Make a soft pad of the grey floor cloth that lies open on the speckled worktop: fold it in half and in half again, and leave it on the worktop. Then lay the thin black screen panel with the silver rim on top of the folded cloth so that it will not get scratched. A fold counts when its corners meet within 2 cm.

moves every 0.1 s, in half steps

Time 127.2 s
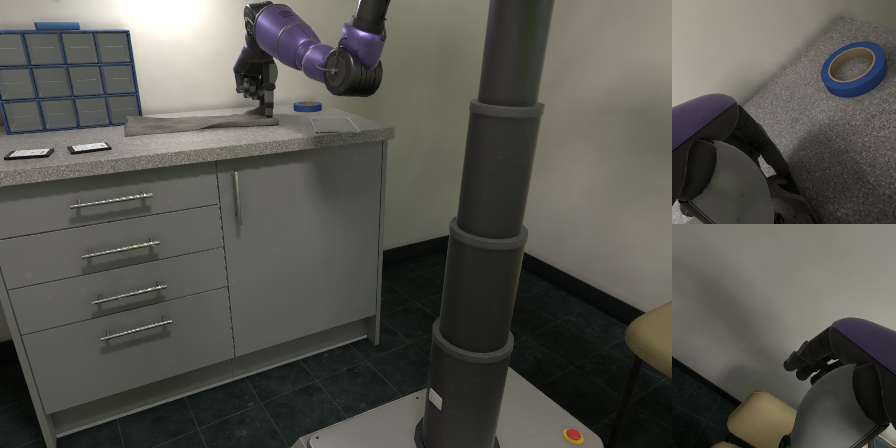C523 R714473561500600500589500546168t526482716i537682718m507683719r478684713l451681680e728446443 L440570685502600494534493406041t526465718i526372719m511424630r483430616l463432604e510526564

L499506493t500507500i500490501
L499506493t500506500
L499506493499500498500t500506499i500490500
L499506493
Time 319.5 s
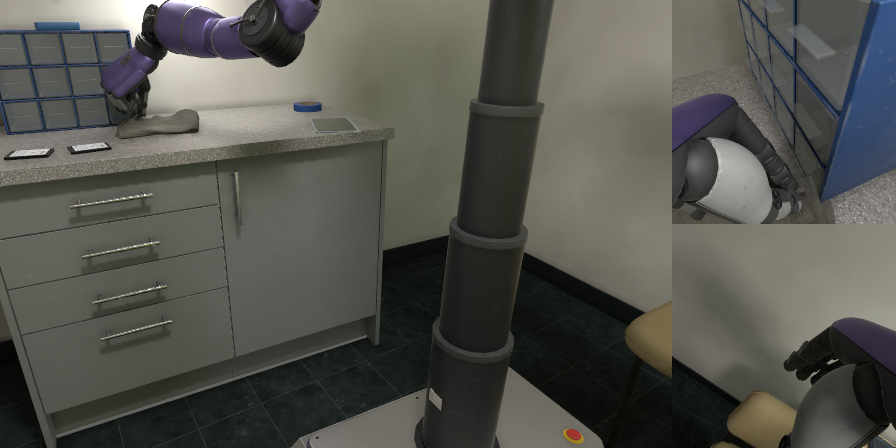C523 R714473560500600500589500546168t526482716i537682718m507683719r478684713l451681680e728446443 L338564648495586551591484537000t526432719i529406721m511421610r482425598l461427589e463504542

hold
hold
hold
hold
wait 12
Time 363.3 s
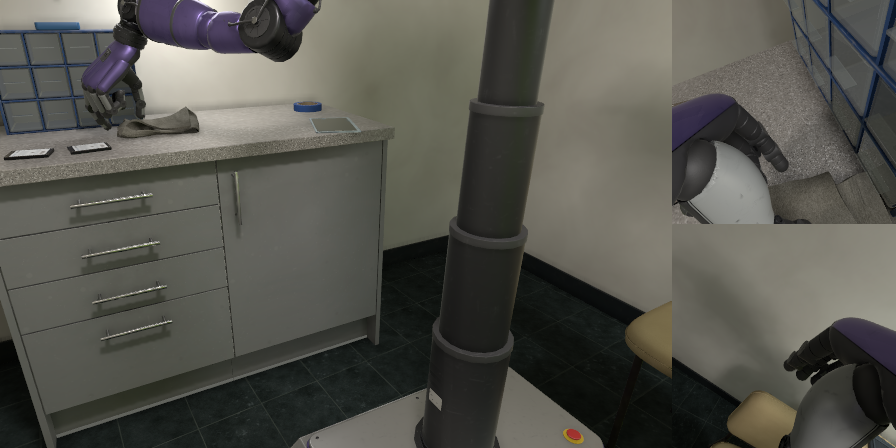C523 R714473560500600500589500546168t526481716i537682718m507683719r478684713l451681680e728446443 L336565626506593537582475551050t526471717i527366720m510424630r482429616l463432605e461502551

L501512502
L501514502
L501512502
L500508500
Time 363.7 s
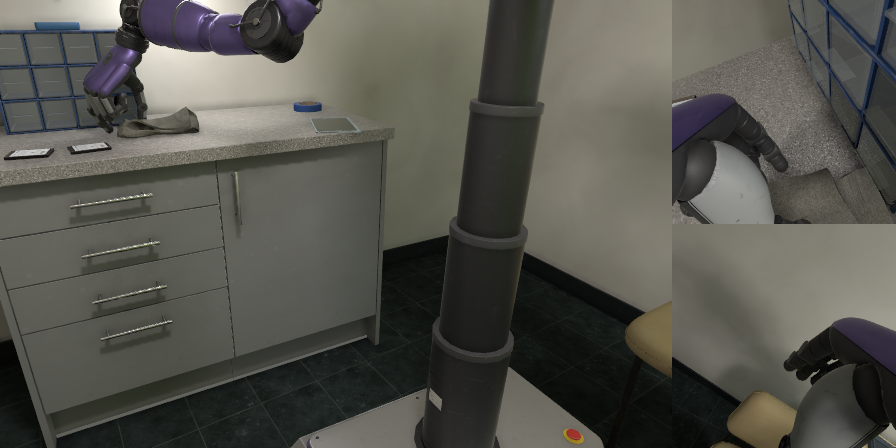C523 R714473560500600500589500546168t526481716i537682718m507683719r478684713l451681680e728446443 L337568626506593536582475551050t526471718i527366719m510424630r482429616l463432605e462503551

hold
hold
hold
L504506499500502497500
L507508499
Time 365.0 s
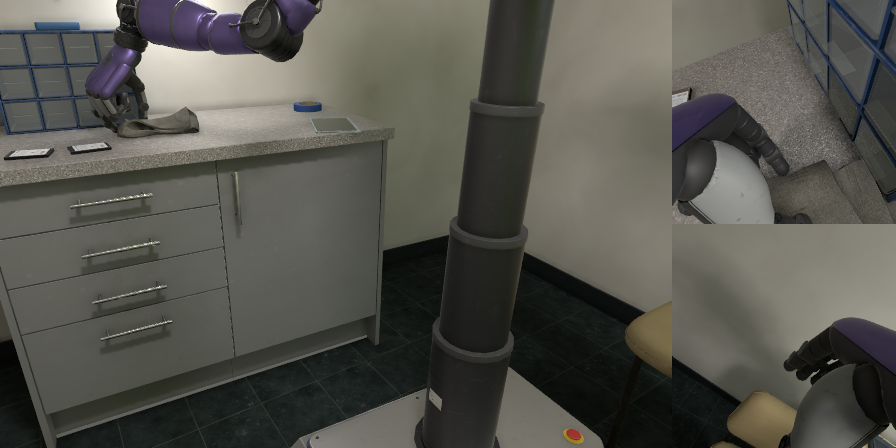C523 R714473560500600500589500546168t526481716i537682718m507683719r478684713l451681680e728446443 L339568626512591540581468549034t527460716i527376718m511424625r482429612l463431601e461502552

L489498493507500487500t501488499i501511499m500500494r500499495l501499496
L488494494507500489500t499508502i498492502m499499506r500500505l500501504
L488494494505500491500t499514503i498487503m500500504r500500504l500502505
L489500493504500489500t499510502i498491502m500500504r500501505e491492492
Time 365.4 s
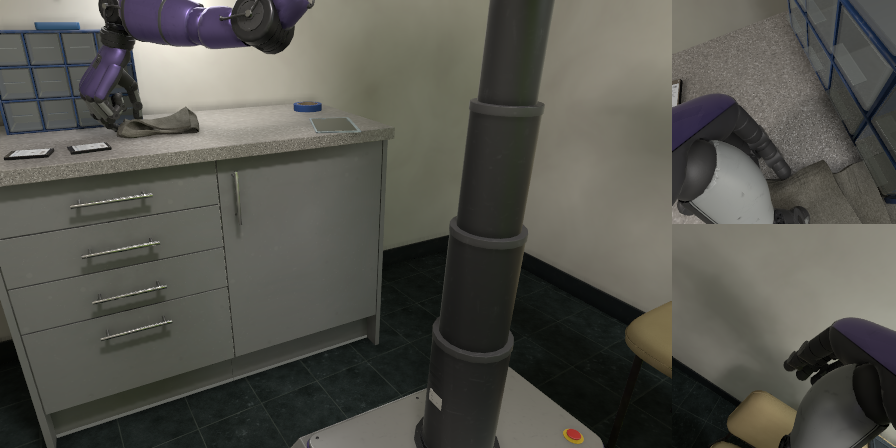C523 R714473560500600500589500546168t526481716i537682718m507683719r478684713l451681680e728446443 L338567626521587545577457547031t527458717i527378719m511424627r483430613l463432603e456498553

L488500494505500491500m500500503r500500502l500500502e489490486
L488500494505500491500t500497500r500500502e491490485
L489500493507500489500t500498500i499500500m500499503e489490486
L489502493507498489500t500497500i500502500e490492487
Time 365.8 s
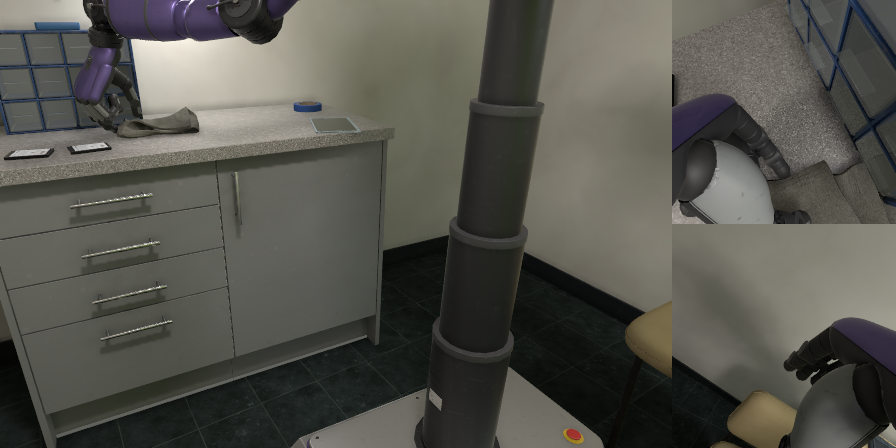C523 R714473560500600500589500546168t526481716i537682718m507683719r478684713l451681680e728446443 L337566625529582549573448544032t526459718i527377719m511424629r483430615l462432604e449491551

L489502493505498491500t500495499i500504499m500499500r500500499l501500499
L489502496505500491500t501489498i501510498m500500495r500499495l501499496
L489500496505500491500t501482496i502517496m500501494r500500495l501499495
L488500494505500491500t501483496i502517496m500500494r500500495l501499496e490490490
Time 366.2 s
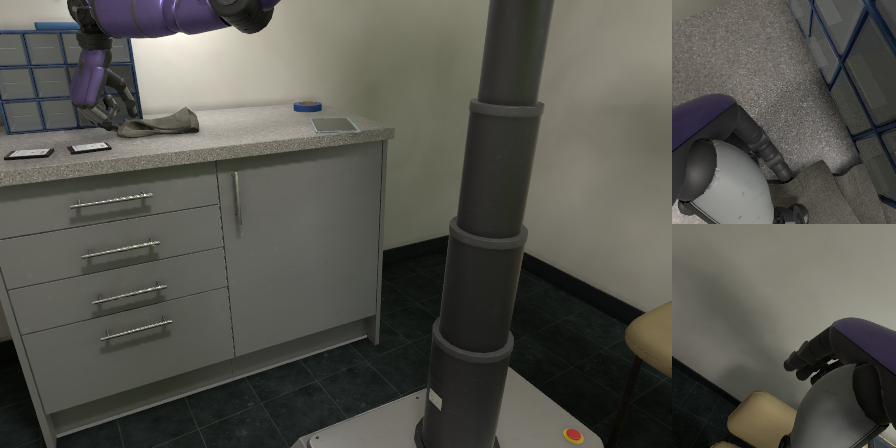C523 R714473560500600500589500546168t526481716i537682718m507683719r478684713l451681680e728446443 L337566625536577554568440541016t527448716i528387717m511424625r483429611l463431601e444485552

L488500494505498491500t499506502i498494502m499500505r500500504l500501503e489488486
L487500493505498491500t499507503i498493503m499499506r500500504l500501503e491490489
L487500493505498491500t500498500i500502500m500499500r500499500l500500499
L485502494505500491500t500501501i499501501m500499502r500500502l500500502
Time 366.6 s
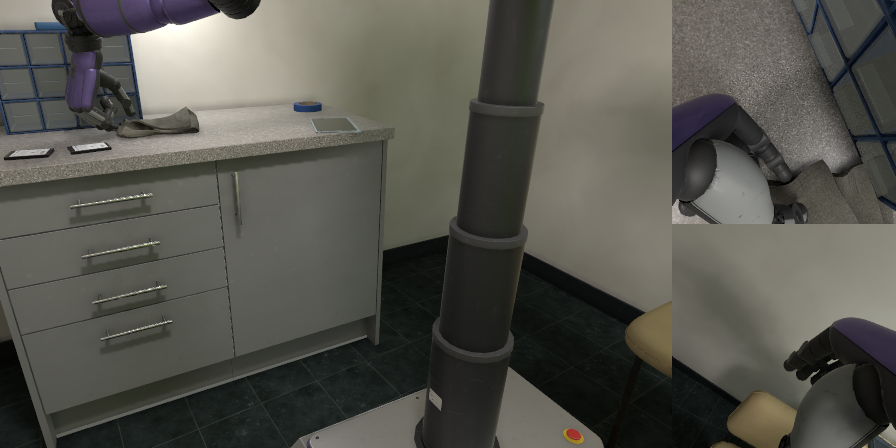C523 R714473560500600500589500546168t526481716i537682718m507683719r478684713l451681680e728446443 L336566624542570558562431537015t527447716i527387718m511424627r483429613l463432602e438477553

L484504495504500492500t500501501i499497501
L481504495504498492500t500497500i500501500m500500501r499500500l501500500
L479504496504498492500t500501500i500501500m500500501r500500501l501500500e490486497
L478502494501498494500t500493498i500509498m500500498r500500498l501500498e491488495
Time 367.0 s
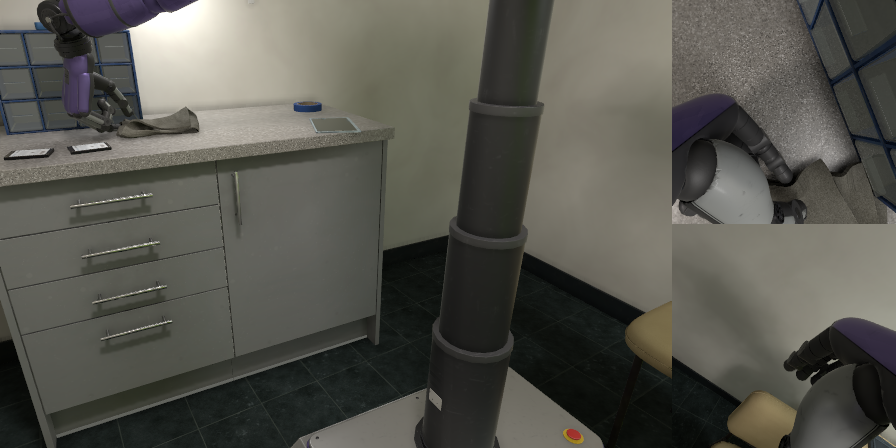C523 R714473560500600500589500546168t526481716i537682718m507683719r478684713l451681680e728447443 L335566624548562562556424532012t527444716i528388719m511424628r482429614l463432603e430465558

L482498496498498497500t499503501i499499501m500500502r500500502l500500502e508514481
L487504493t500498500i500502500m500500501r499500500l500500501
L492506493t501490498i501509498m500500496r500499496l500499497
L491496502t500499500i500502499m500500501r500500501l501500500
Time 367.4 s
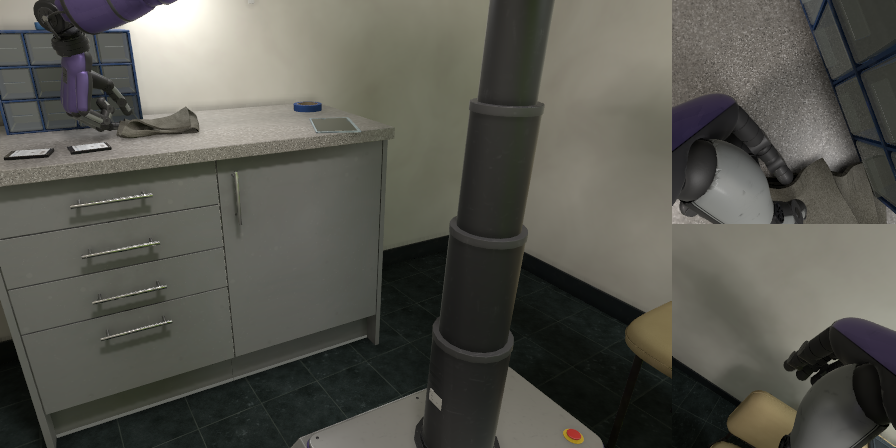C523 R714473560500600500589500546168t526481716i537682718m507683719r478684713l451681680e728447443 L335564624548562562555424534008t527442716i528392718m511424628r482429614l462431603e429463558

L495496504t499506501i499497501
L498498504t499509502
L501500504503502498500l500500501
L502500503
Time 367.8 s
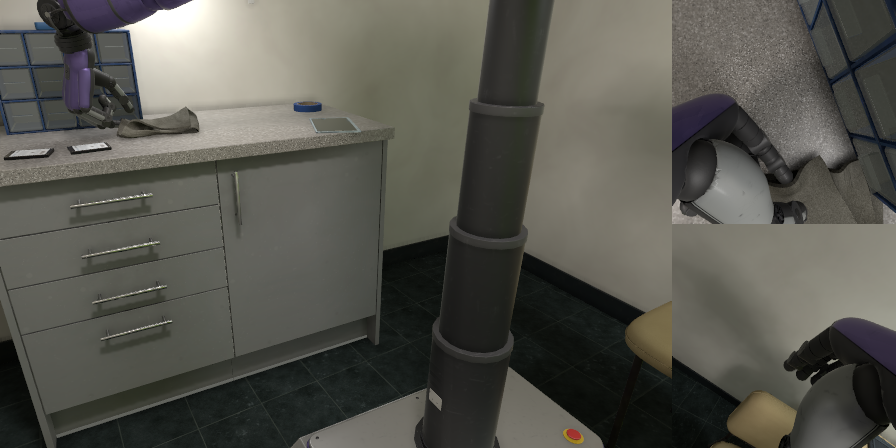C523 R714473560500600500589500546168t526481716i537682718m507683719r478684713l451681680e728446443 L336563625548563561556424534014t526447717i527389719m511424630r483430616l463432604e431467555

hold
hold
hold
hold
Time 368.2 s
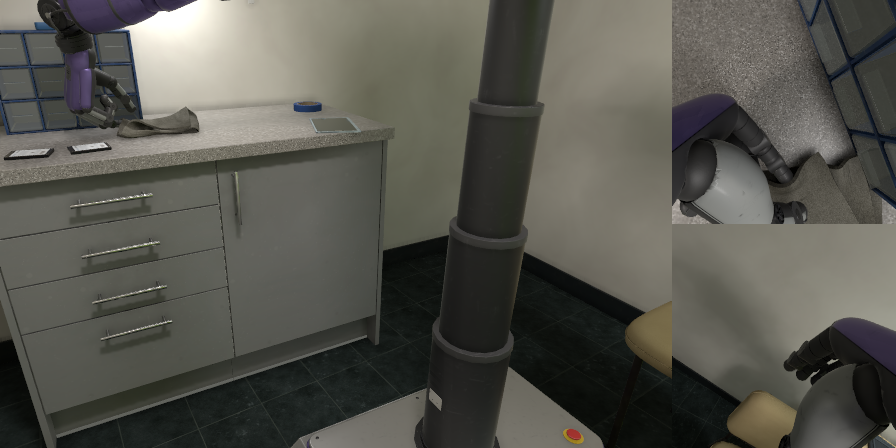C523 R714473560500600500589500546168t526481716i537682718m507683719r478684713l451681680e728446443 L337563625549562562555423533014t526447717i527389719m511424630r483430616l463432604e432467555

hold
hold
L491500505
L493498511
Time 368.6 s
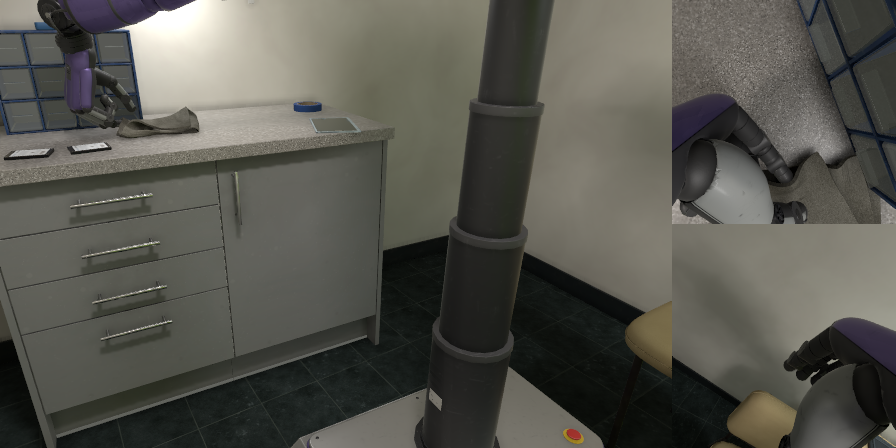C523 R714473560500600500589500546168t526481716i537682718m507683719r478684713l451681680e728446443 L337563625549562562555423533014t526447717i527389719m511424630r483430616l463432604e432467555

L494498515
L495498514500498500500
L495498514
L493500513501498502500
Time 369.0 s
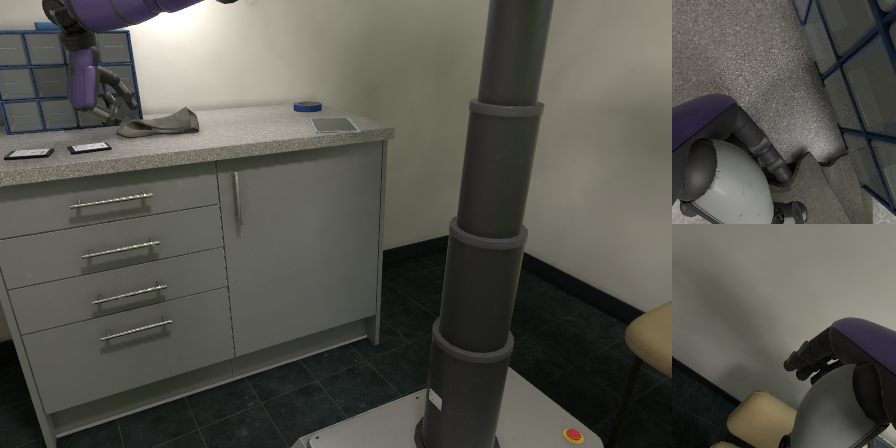C523 R714473560500600500589500546168t526481716i537682718m507683719r478684713l451681680e728446443 L338562629547562562555424534014t526447717i527389719m511424630r483430616l463432604e433469555

L492500516502500503500
L494500515502498503500
L494500515502498503500
L493500513502498503500
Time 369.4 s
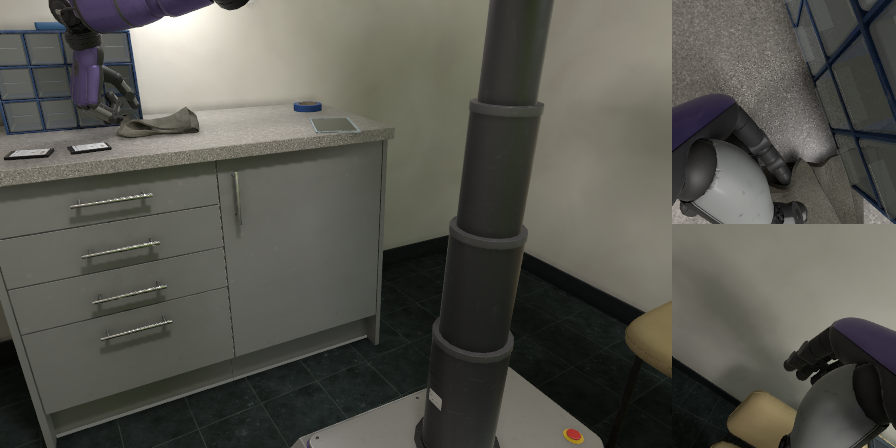C523 R714473560500600500589500546168t526481716i537682718m507683719r478684713l451681680e728446443 L338561632544563563557426534014t526447717i527389719m511424630r483430616l463432604e435473554

L493502513502498503500
L494502512502498503500
L493502508
hold
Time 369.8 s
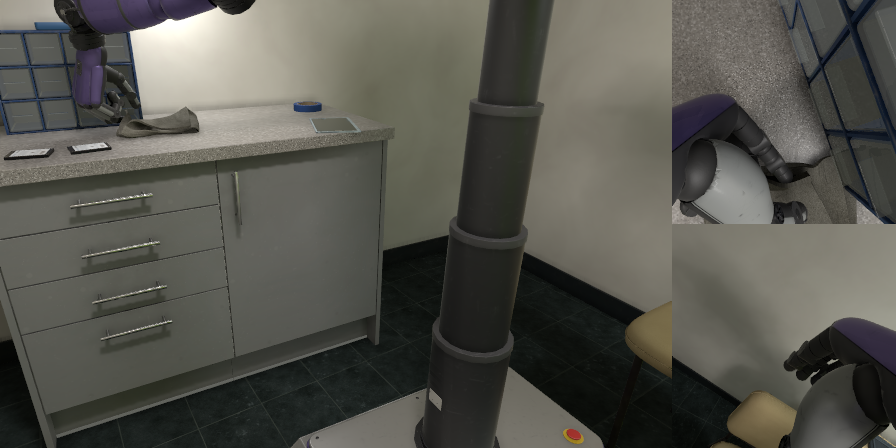C523 R714473560500600500589500546168t526481716i537682718m507683719r478684713l451681680e728447443 L337561634542564564558427535014t526447717i527389719m511424630r483430616l463432604e436475554

hold
hold
L494500499500500500500
hold
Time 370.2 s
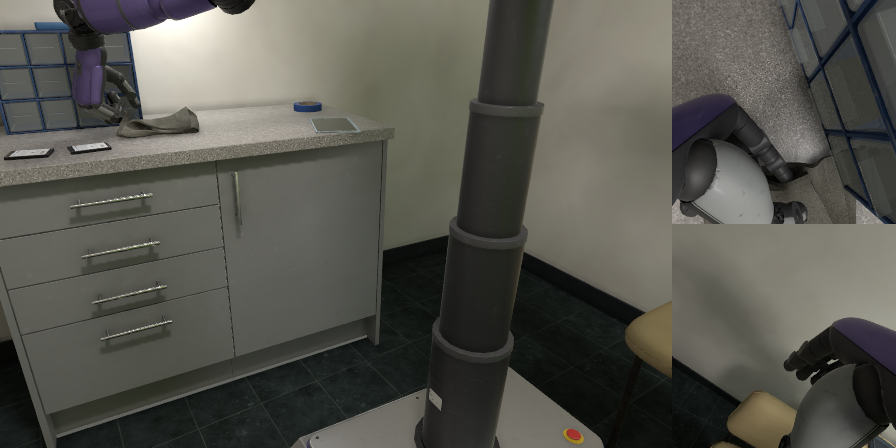C523 R714473560500600500589500546168t526481716i537682718m507683719r478684713l451681680e728447443 L337561634542564564558426534014t526447717i527389719m511424630r483430616l463432604e436475553

hold
hold
hold
L493504501496500505500t500498500i500502500
L494504499494500512500t501492498i501508498m499500497r500500497l501500498
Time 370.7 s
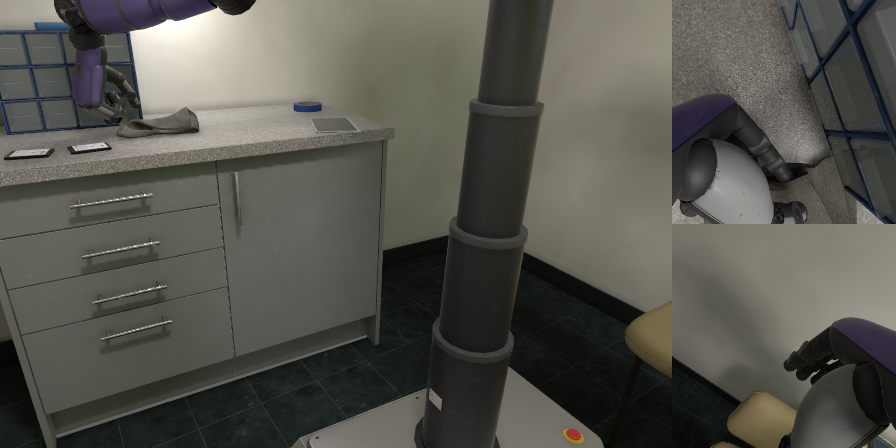C523 R714473560500600500589500546168t526481716i537682718m507683719r478684713l451681680e728447443 L337561634542564564559427535014t526447717i527389719m511424630r483430616l463432604e437476553

L498504501493500513500t500496500i500505500m499500500r500500499l501500500
L498504501494500512500t501492498i501507498m500500498r500500497l500500498
L497504502495502509500t499502501i499499501m500500502r500500501l500500501
L496506501496502508500t500499501i500502501
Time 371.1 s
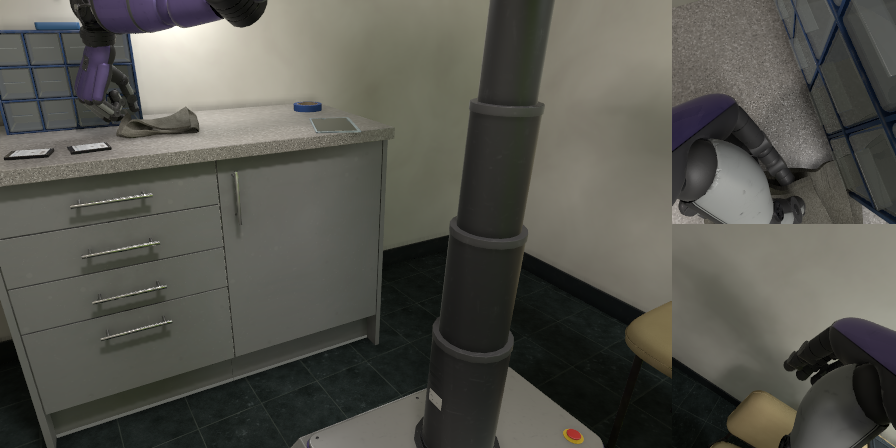C523 R714473560500600500589500546168t526481716i537682718m507683719r478684713l451681680e728446443 L337562634534573559567437540003t527439716i528396718m511424628r483430614l463432603e441482549

L494506499498500507500i499500501r500500502
L495506496500500503500t499497500i500505500
Lt499496500i500505500
L493504498t500496500
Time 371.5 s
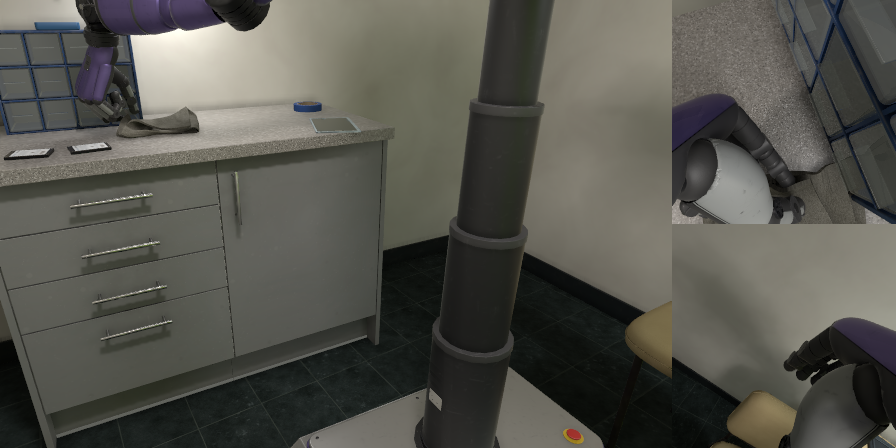C523 R714473560500600500589500546168t526481716i537682718m507683719r478684713l451681680e728446443 L337563634531575558569440541001t526439717i528399720m511424630r483430616l463432604e443484547

L490506497t500496500i500505500
L490504497500500500500t500496500i501505500
L493502498t500496500i501506500
L495502496t500496500i501506500
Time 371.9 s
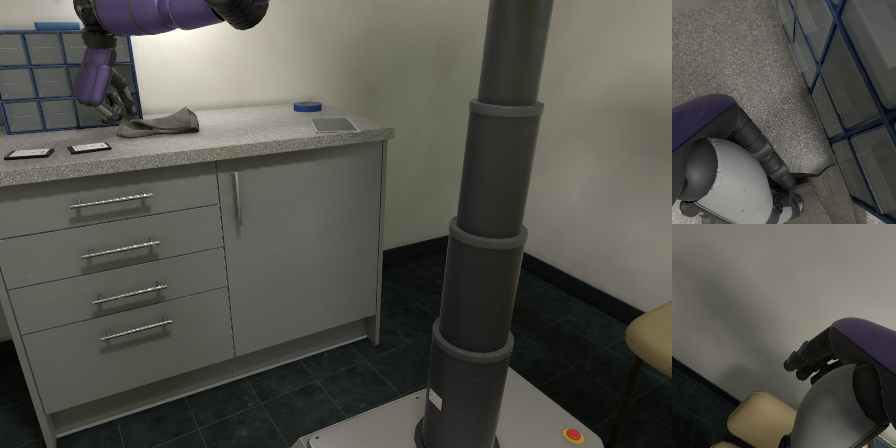C523 R714473560500600500589500546168t526481716i537682718m507683719r478684713l451681680e728447443 L336564634532575558569440540000t526434718i528404720m511424630r483430616l463432604e442483548

Lt500496500i501506500
L494502499t500495500i501507499
Lt500496500i500505499
Lt501484495i502518494m500500497r500500497l501500498
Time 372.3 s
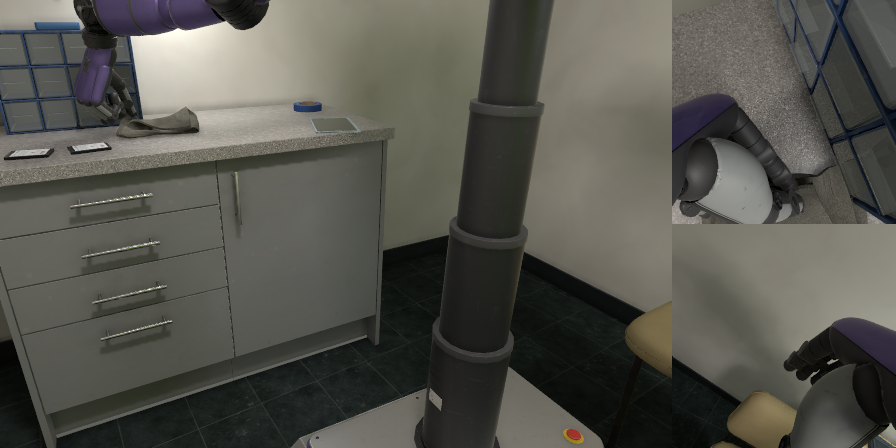C523 R714473560500600500589500546168t526481716i537682718m507683719r478684713l451681680e728447443 L335564633531575558569440541000t526434719i529406721m511424630r483430616l463432604e442483548

Lt503470489i505530488m500501494r500500495l501499495
Lt504461484i507539483r500500495
Lt504462485m500500494r500500495l501499496
Lm500500494r500499495l501499496
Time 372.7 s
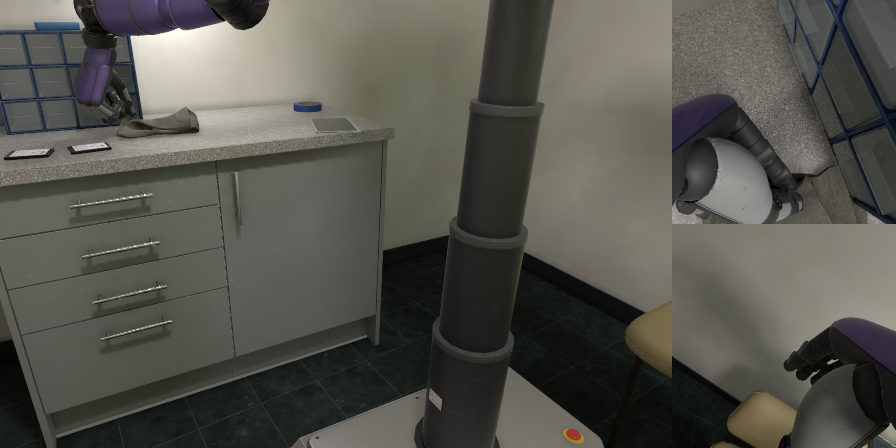C523 R714473560500600500589500546168t526481716i537682718m507683719r478684713l451681680e728447443 L335564633531575558569440541000t526432718i529408720m511425624r483430611l463431600e442483548

Lm500500494r500499495l501499496
Lm500500495r500499495l501499496
Lm501500495r499499495l500499496
L494502499m501500495r499499495l500499496
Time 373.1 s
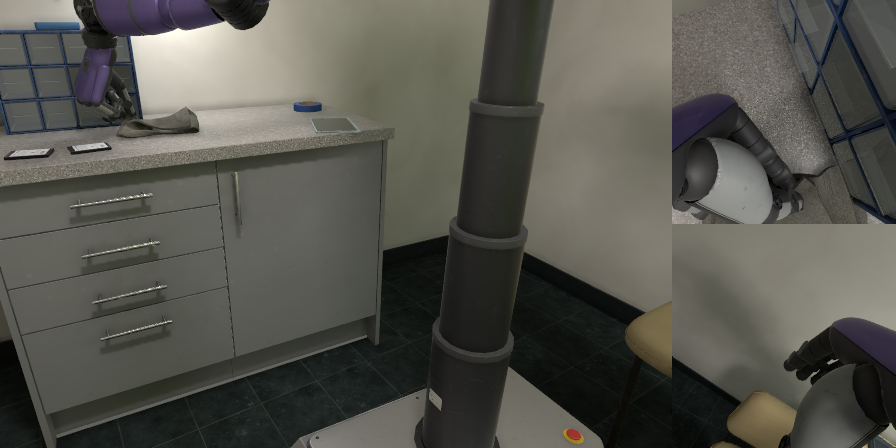C523 R714473560500600500589500546168t526481716i537682718m507683719r478684713l451681680e728447443 L335564633531575558569440541000t527431718i530407721m511425616r483429604l463429594e442483548

Lm500499496r499499496l500499496
Lm500498497r500498497l500499497
Lm500498498r500498498l500498498
Lm500498498r500497498l500499499
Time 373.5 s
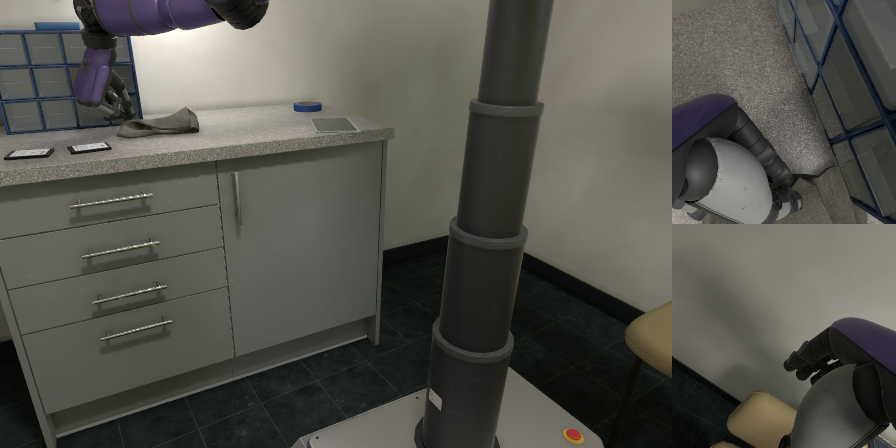C523 R714473560500600500589500546168t526481716i537682718m507683719r478684713l451681680e728447443 L335564633531575558569440541000t526430718i530406721m511423611r483428599l462428590e442483548

hold
Lm500499499r499498499
hold
hold
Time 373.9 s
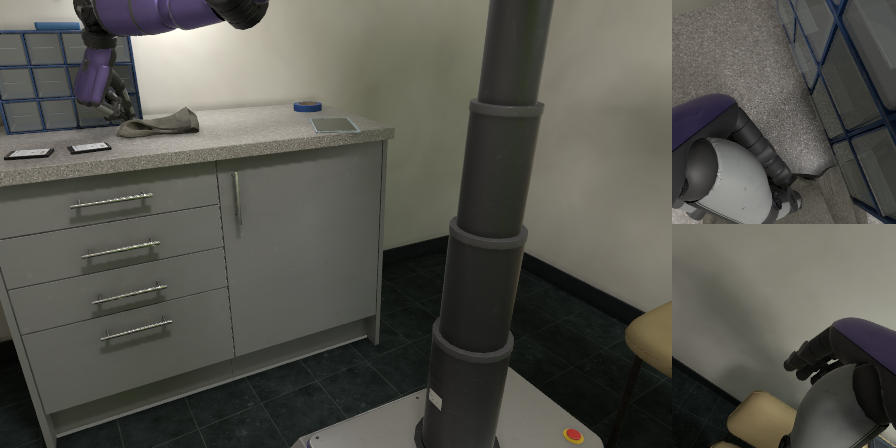C523 R714473560500600500589500546168t526481716i537682718m507683719r478684713l451681680e728447443 L335564633531575558569440541000t525429717i530405721m512421610r482425598l461427589e442483548

hold
hold
hold
hold
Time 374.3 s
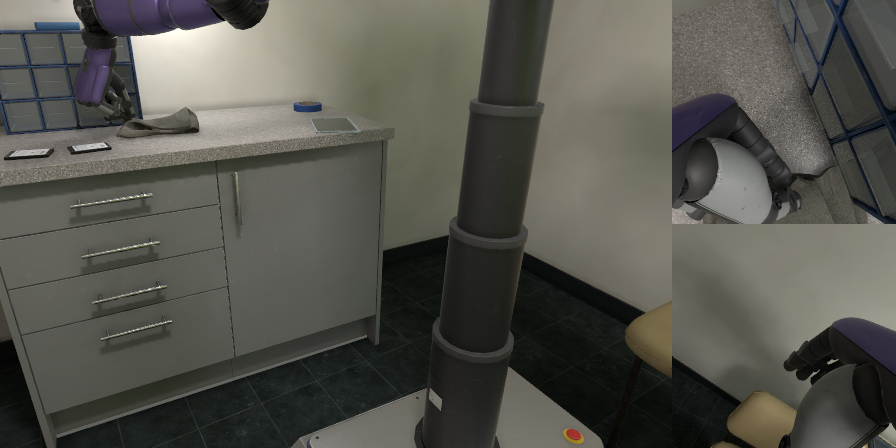C523 R714473560500600500589500546168t526481716i537682718m507683719r478684713l451681680e728447443 L335564633531575558569440541000t525429717i530405721m512421610r482425598l461427589e442483548

hold
hold
hold
hold
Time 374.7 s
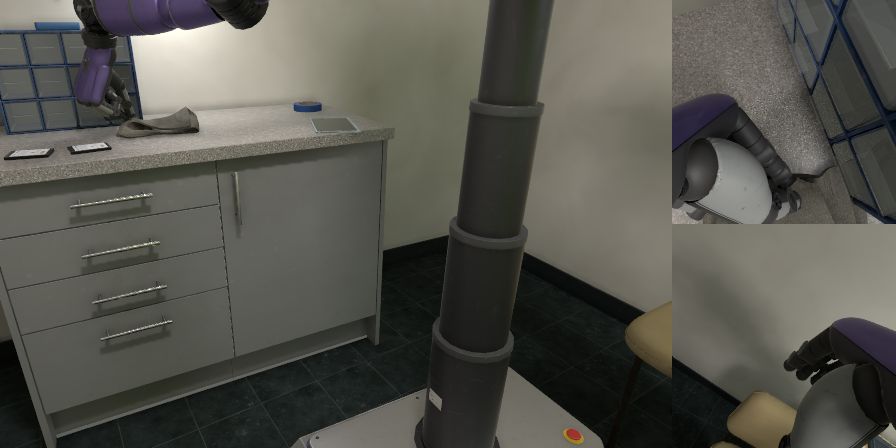C523 R714473560500600500589500546168t526481716i537682718m507683719r478684713l451681680e728447443 L335564633531575558569440541000t525429717i530405721m512421610r482425598l461427589e442483548

hold
hold
hold
hold
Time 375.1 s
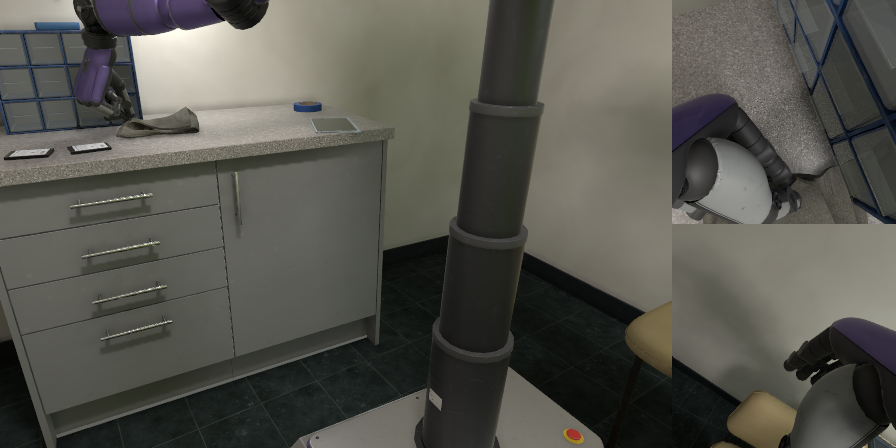C523 R714473560500600500589500546168t526481716i537682718m507683719r478684713l451681680e728447443 L335564633531575558569440541000t525429717i530405721m512421610r482425598l461427589e442483548

hold
hold
hold
hold
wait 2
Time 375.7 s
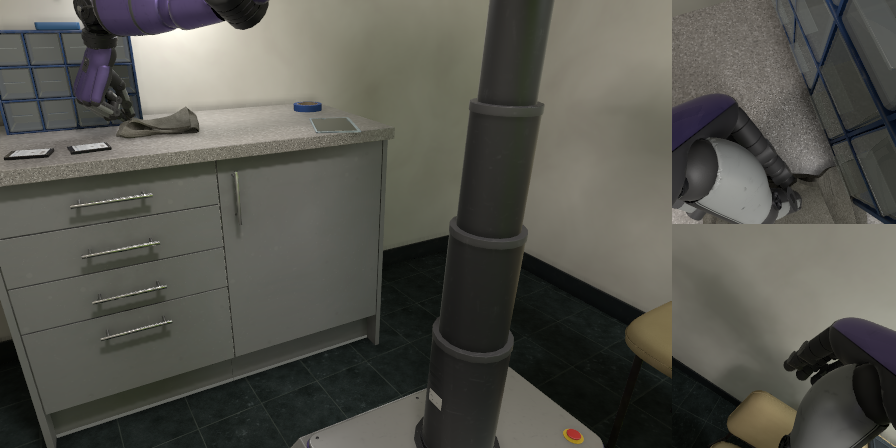C523 R714473560500600500589500546168t526481716i537682718m507683719r478684713l451681680e728447443 L335564633531575558569440541000t525429717i530405721m512421610r482425598l461427589e442483548

hold
hold
hold
hold
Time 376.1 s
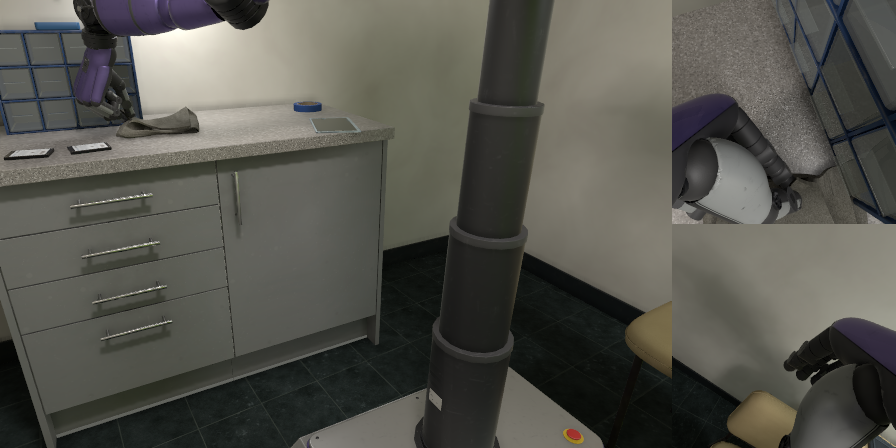C523 R714473560500600500589500546168t526481716i537682718m507683719r478684713l451681680e728447443 L335564633531575558569440541000t525429717i530405721m512421610r482425598l461427589e442483548

hold
hold
hold
hold
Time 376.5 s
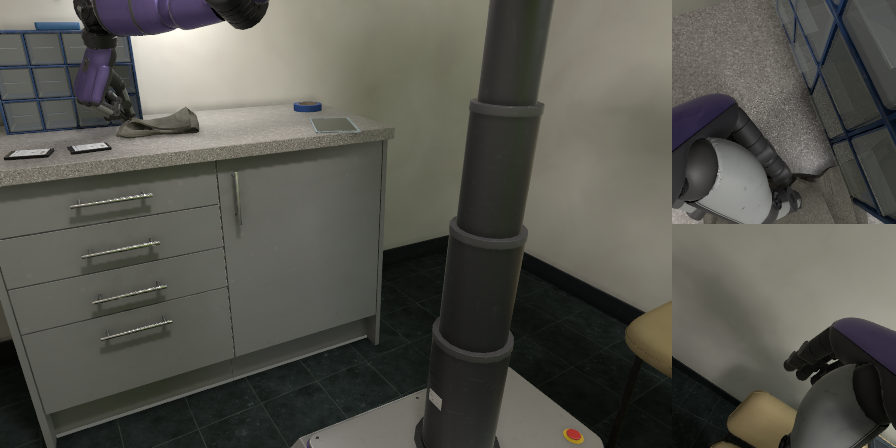C523 R714473560500600500589500546168t526481716i537682718m507683719r478684713l451681680e728447443 L335564633531575558569440541000t525429717i530405721m512421610r482425598l461427589e442483548

hold
hold
hold
hold
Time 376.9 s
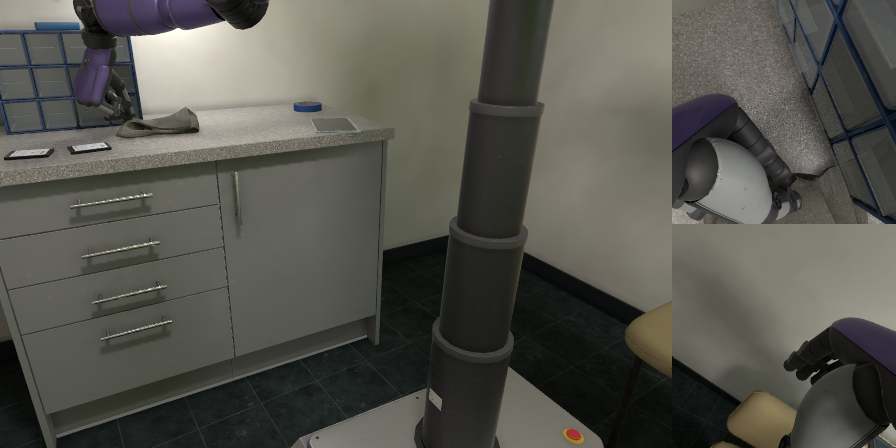C523 R714473560500600500589500546168t526481716i537682718m507683719r478684713l451681680e728447443 L335564633531575558569440541000t525429717i530405721m512421610r482425598l461427589e442483548

hold
hold
hold
hold
hold
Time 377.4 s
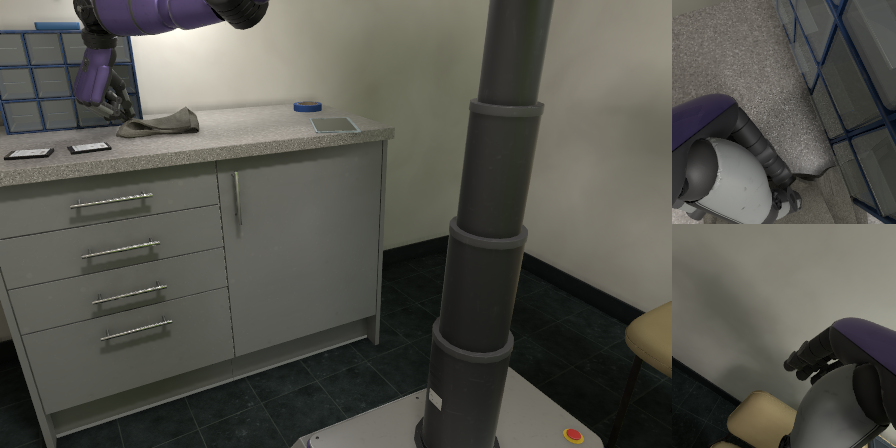C523 R714473560500600500589500546168t526481716i537682718m507683719r478684713l451681680e728447443 L335564633531575558569440541000t525429717i530405721m512421610r482425598l461427589e442483548

hold
hold
hold
hold
hold
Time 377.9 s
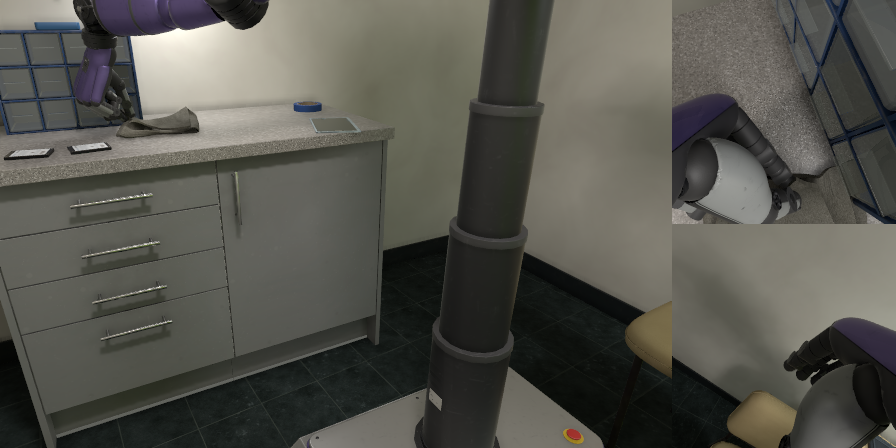C523 R714473560500600500589500546168t526481716i537682718m507683719r478684713l451681680e728447443 L335564633531575558569440541000t525429717i530405721m512421610r482425598l461427589e442483548

hold
hold
hold
hold
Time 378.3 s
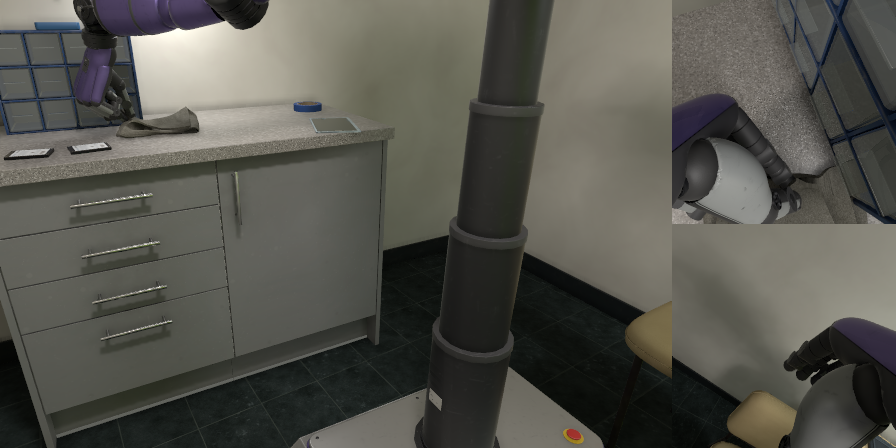C523 R714473560500600500589500546168t526481716i537682718m507683719r478684713l451681680e728447443 L335564633531575558569440541000t525429717i530405721m512421610r482425598l461427589e442483548

hold
hold
hold
hold
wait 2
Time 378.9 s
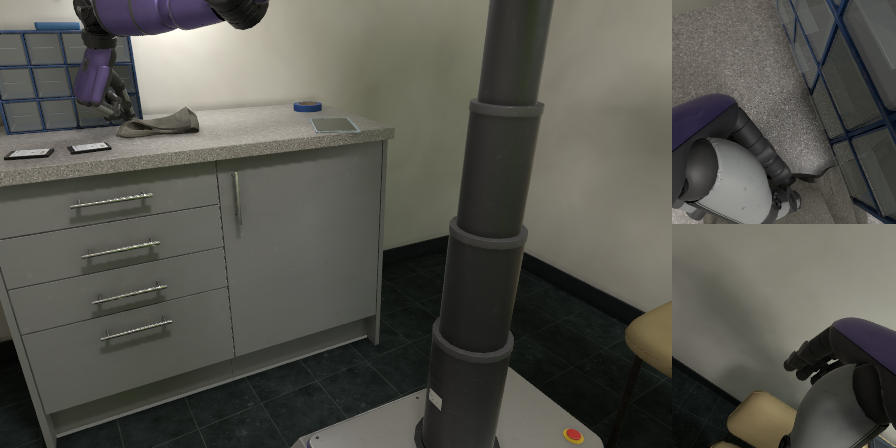C523 R714473560500600500589500546168t526481716i537682718m507683719r478684713l451681680e728447443 L335564633531575558569440541000t525429717i530405721m512421610r482425598l461427589e442483548

hold
hold
hold
hold
hold
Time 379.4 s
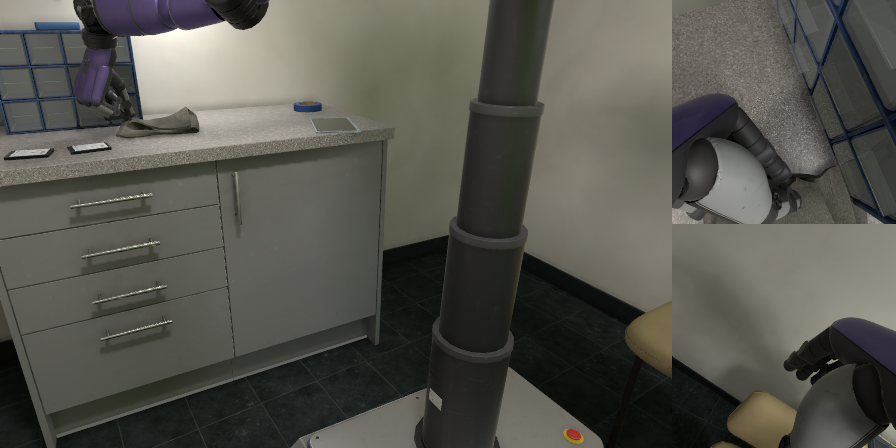C523 R714473560500600500589500546168t526481716i537682718m507683719r478684713l451681680e728447443 L335564633531575558569440541000t525429717i530405721m512421610r482425598l461427589e442483548

hold
hold
hold
hold
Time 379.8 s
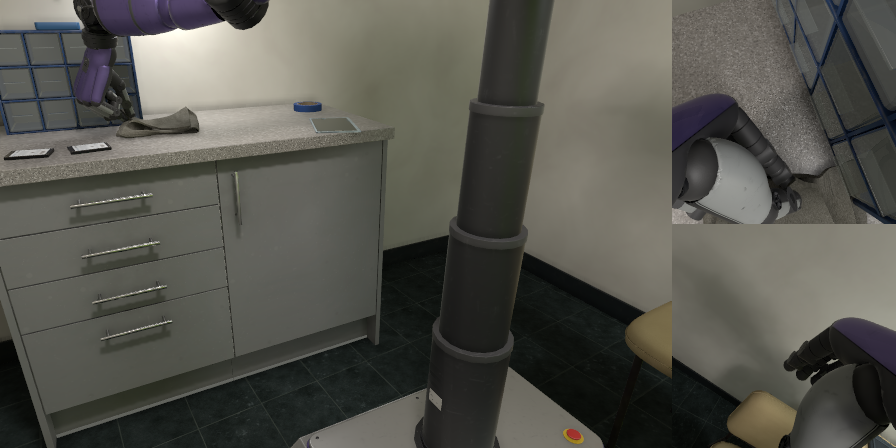C523 R714473560500600500589500546168t526481716i537682718m507683719r478684713l451681680e728447443 L335564633531575558569440541000t525429717i530405721m512421610r482425598l461427589e442483548

hold
hold
hold
hold
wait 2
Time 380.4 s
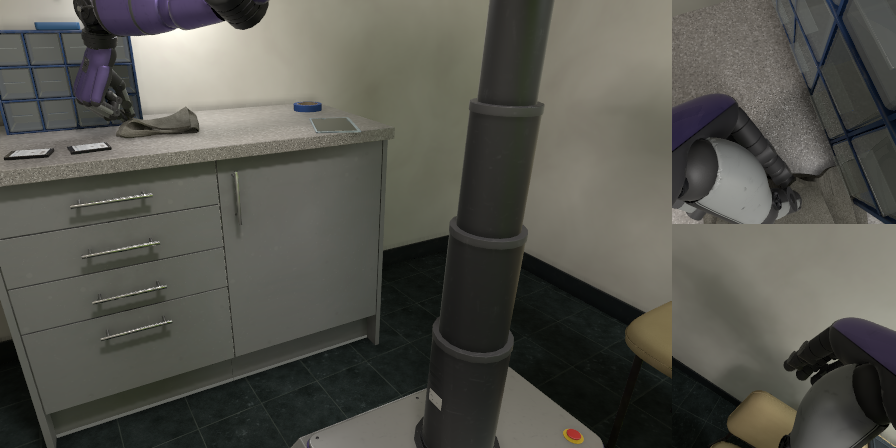C523 R714473560500600500589500546168t526481716i537682718m507683719r478684713l451681680e728447443 L335564633531575558569440541000t525429717i530405721m512421610r482425598l461427589e442483548

hold
hold
hold
hold
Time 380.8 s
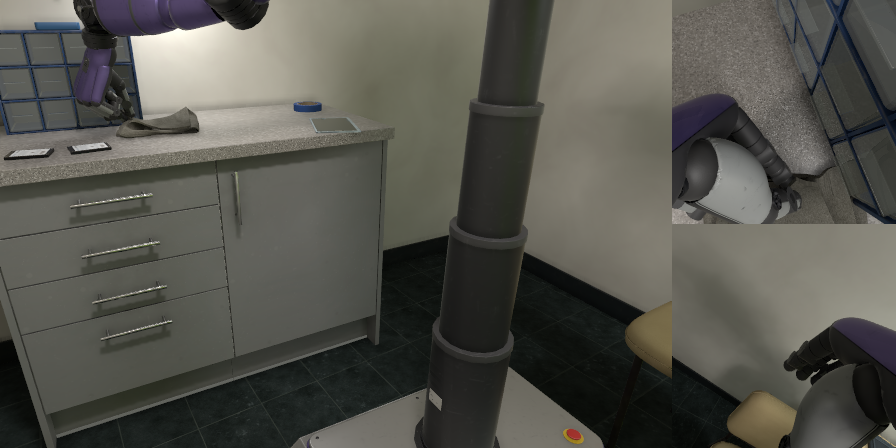C523 R714473560500600500589500546168t526481716i537682718m507683719r478684713l451681680e728447443 L335564633531575558569440541000t525429717i530405721m512421610r482425598l461427589e442483548

hold
hold
hold
hold
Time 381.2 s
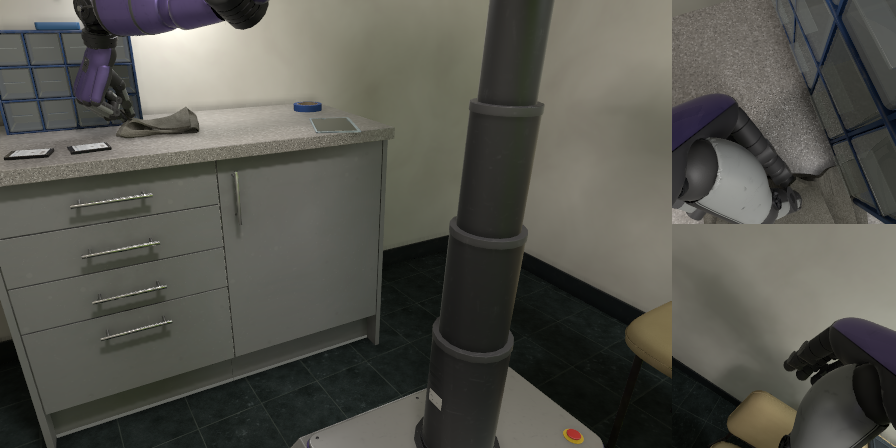C523 R714473560500600500589500546168t526481716i537682718m507683719r478684713l451681680e728447443 L335564633531575558569440541000t525429717i530405721m512421610r482425598l461427589e442483548

hold
hold
hold
hold
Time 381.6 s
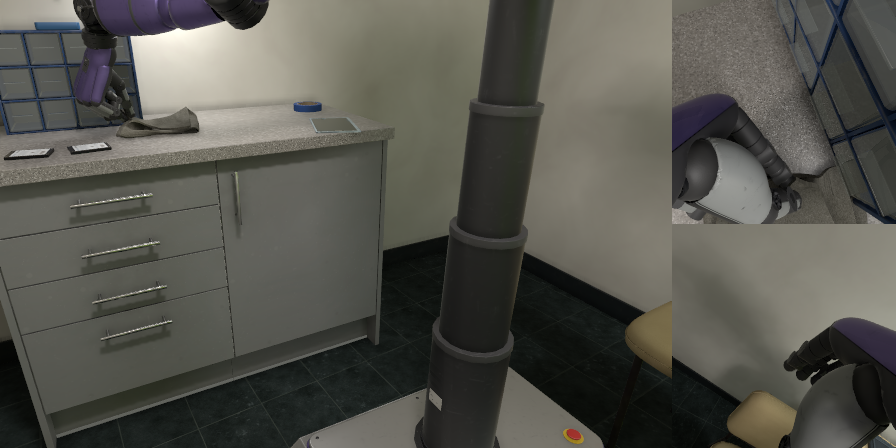C523 R714473560500600500589500546168t526481716i537682718m507683719r478684713l451681680e728447443 L335564633531575558569440541000t525429717i530405721m512421610r482425598l461427589e442483548

hold
hold
hold
hold
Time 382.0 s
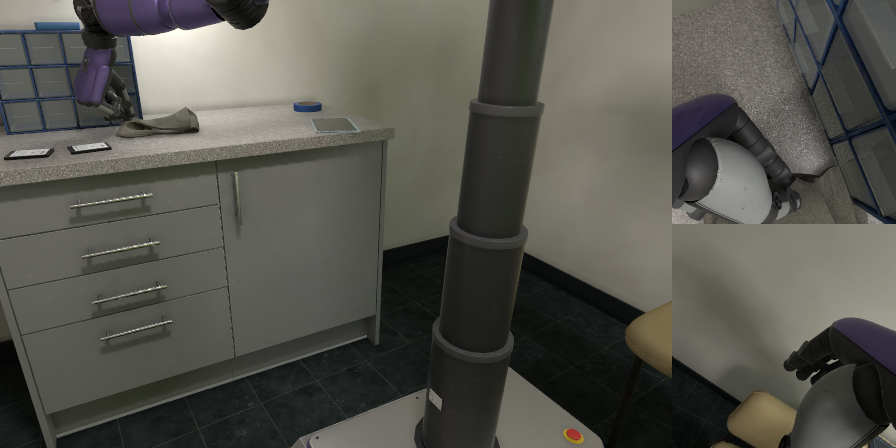C523 R714473560500600500589500546168t526481716i537682718m507683719r478684713l451681680e728447443 L335564633531575558569440541000t525429717i530405721m512421610r482425598l461427589e442483548

hold
hold
hold
hold
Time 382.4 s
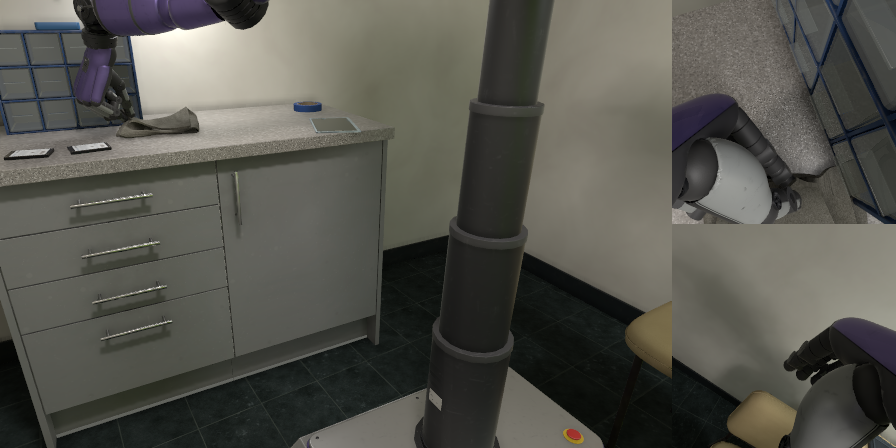C523 R714473560500600500589500546168t526481716i537682718m507683719r478684713l451681680e728447443 L335564633531575558569440541000t525429717i530405721m512421610r482425598l461427589e442483548

hold
hold
hold
hold
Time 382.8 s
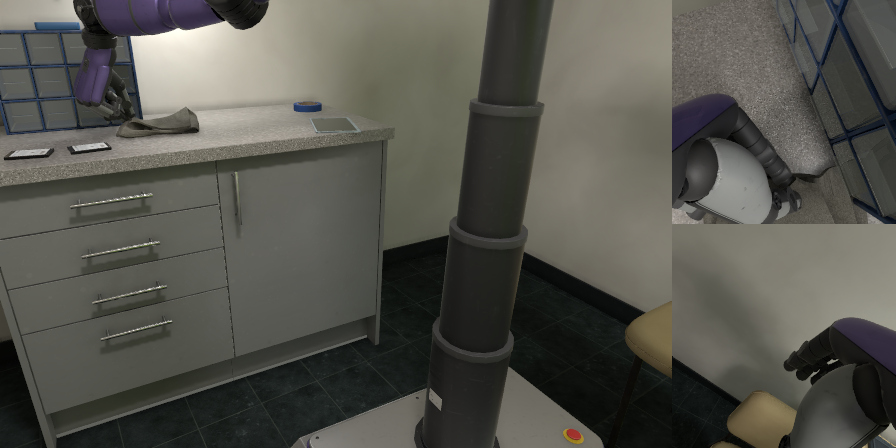C523 R714473560500600500589500546168t526481716i537682718m507683719r478684713l451681680e728447443 L335564633531575558569440541000t525429717i530405721m512421610r482425598l461427589e442483548

hold
hold
hold
hold
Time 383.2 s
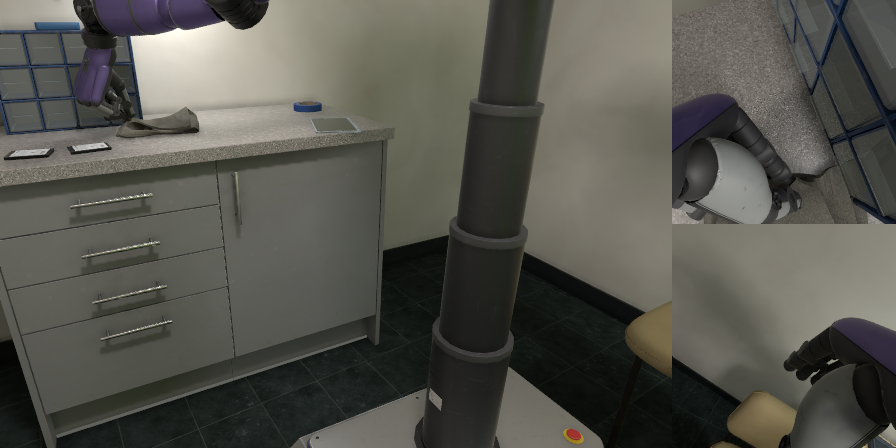C523 R714473560500600500589500546168t526481716i537682718m507683719r478684713l451681680e728447443 L335564633531575558569440541000t525429717i530405721m512421610r482425598l461427589e442483548

L496492501503500498500
L496482501504498495500
L496476501502498493500
L495474504504500492500
